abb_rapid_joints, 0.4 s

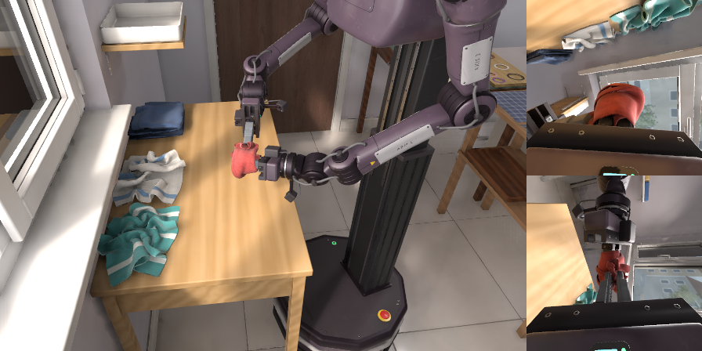R joints -23 25 -10 96 -48 16 -94, 352 -60 979, 42 88 -22, 10 20 98, 8. L joints -27 0 -15 85 -25 21 146, 394 -26 959, 79 -60 -8, 60 75 28, 4. Torso joints 943. Base. Camera 633 753 1577, -29 -72 -64, -93 37 0
T_ROB_R: MoveAbsJ [-22.9,25.1,-9.8,95.6,-48.4,16.1,-93.5], vmax, fine, tool0;
T_ROB_R: g_MoveTo 7.5;
T_ROB_L: MoveAbsJ [-26.5,0.1,-14.9,85.5,-24.6,20.6,145.7], vmax, fine, tool0;
T_ROB_L: g_MoveTo 4.3;
Set_torso [943.4];
Set_base [0.0,0.0,0.0];

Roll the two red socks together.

T_ROB_R: MoveAbsJ [-21.3,25.4,-12.2,91.4,-49.5,20.0,-96.6], vmax, fine, tool0;
T_ROB_R: g_MoveTo 7.8;
T_ROB_L: MoveAbsJ [-26.5,0.1,-14.9,85.4,-24.7,20.6,145.7], vmax, fine, tool0;
T_ROB_L: g_MoveTo 5.2;
